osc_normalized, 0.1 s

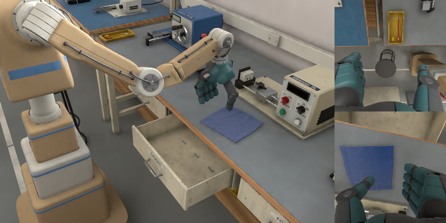R 639 -356 222, 5 -2 -100, -18 98 -3, 84, tips 0 -60 181, 43 50 184, 14 50 184, -14 50 184, -43 50 184. L 474 701 461, 3 0 -100, 0 -100 0, 156, tips 0 97 180, 43 -93 183, 14 -93 183, -14 -93 183, -43 -93 183. Camera -115 -1193 942, 42 70 -58, 86 -52 0

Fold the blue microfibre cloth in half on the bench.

[0.007, -0.004, -0.026, 0.008, 0.019, 0.000, 0.20, 0.000, 0.018, 0.000, 0.000, -0.022, 0.000, 0.000, -0.022, 0.000, 0.000, -0.022, 0.000, 0.000, -0.022, 0.000, 0.000, 0.000, 0.000, 0.000, 0.000, 0.000, -1.00, 0.000, 0.000, 0.000, 0.000, 0.000, 0.000, 0.000, 0.000, 0.000, 0.000, 0.000, 0.000, 0.000, 0.000, 0.000]
